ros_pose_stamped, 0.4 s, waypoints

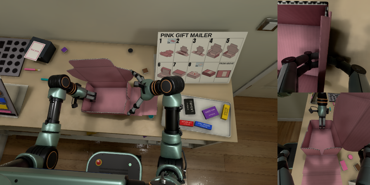R 459 -124 191, 9 69 -72, 99 -2 11, 126, tips 0 -94 133, 12 97 133, -12 94 135. L 469 99 17, -1 -37 -93, 2 93 -37, 10, tips 0 14 130, 12 -12 130, -12 -13 130. Base. Camera 165 -182 1004, 34 2 -94, 7 -100 0
right_pose: {position: {x: 0.4589, y: -0.1236, z: 0.1908}, orientation: {x: -0.648, y: -0.662, z: -0.301, w: 0.225}}
right_gripper: {position: 0.1261}
right_thumb: {thumb_x: 0.0000, thumb_y: -0.0940, thumb_z: 0.1328}
right_index: {index_x: 0.0115, index_y: 0.0972, index_z: 0.1330}
right_middle: {middle_x: -0.0115, middle_y: 0.0939, middle_z: 0.1350}
left_pose: {position: {x: 0.4688, y: 0.0994, z: 0.0168}, orientation: {x: -0.010, y: -0.982, z: 0.189, w: 0.001}}
left_gripper: {position: 0.0097}
left_thumb: {thumb_x: 0.0000, thumb_y: 0.0142, thumb_z: 0.1298}
left_index: {index_x: 0.0115, index_y: -0.0124, index_z: 0.1297}
left_middle: {middle_x: -0.0115, middle_y: -0.0129, middle_z: 0.1299}
base: {forward: 0.0000, left: 0.0000, turn_left: 0.000}

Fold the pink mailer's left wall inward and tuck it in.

right_pose: {position: {x: 0.4583, y: -0.1234, z: 0.1900}, orientation: {x: -0.647, y: -0.664, z: -0.299, w: 0.226}}
right_thumb: {thumb_x: 0.0000, thumb_y: -0.0750, thumb_z: 0.1458}
right_index: {index_x: 0.0115, index_y: 0.0724, index_z: 0.1469}
right_middle: {middle_x: -0.0115, middle_y: 0.0739, middle_z: 0.1470}
left_pose: {position: {x: 0.4690, y: 0.0989, z: 0.0174}, orientation: {x: -0.010, y: -0.982, z: 0.189, w: 0.001}}
left_gripper: {position: 0.0061}
left_thumb: {thumb_x: 0.0000, thumb_y: 0.0110, thumb_z: 0.1277}
left_index: {index_x: 0.0115, index_y: -0.0111, index_z: 0.1286}
left_middle: {middle_x: -0.0115, middle_y: -0.0121, middle_z: 0.1300}
